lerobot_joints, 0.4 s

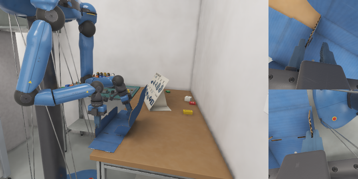R joints -33 -26 124 0 -98 129, 242 -112 67, 0 0 -100, -99 11 0, 2. L joints -32 -10 113 -20 -92 38, 401 106 91, 33 20 -92, 18 -97 -15, 34. Torso joints 809. Base. Camera 513 -944 507, -8 96 -25, 100 9 3
{"right_j1.pos": -33.0, "right_j2.pos": -26.2, "right_j3.pos": 124.5, "right_j4.pos": -0.2, "right_j5.pos": -98.2, "right_j6.pos": 129.4, "right_grip.pos": 2, "left_j1.pos": -32.1, "left_j2.pos": -10.0, "left_j3.pos": 113.4, "left_j4.pos": -20.3, "left_j5.pos": -92.4, "left_j6.pos": 38.1, "left_grip.pos": 36, "t1.pos": 808.7, "forward.pos": 0.0, "left.pos": 0.0, "turn_left.pos": 0.0}

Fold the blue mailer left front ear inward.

{"right_j1.pos": -32.7, "right_j2.pos": -26.2, "right_j3.pos": 124.4, "right_j4.pos": 0.0, "right_j5.pos": -98.3, "right_j6.pos": 129.2, "right_grip.pos": 0, "left_j1.pos": -28.8, "left_j2.pos": -13.5, "left_j3.pos": 120.3, "left_j4.pos": -15.3, "left_j5.pos": -94.1, "left_j6.pos": 37.3, "left_grip.pos": 36, "t1.pos": 808.7, "forward.pos": 0.0, "left.pos": -0.2, "turn_left.pos": 0.0}
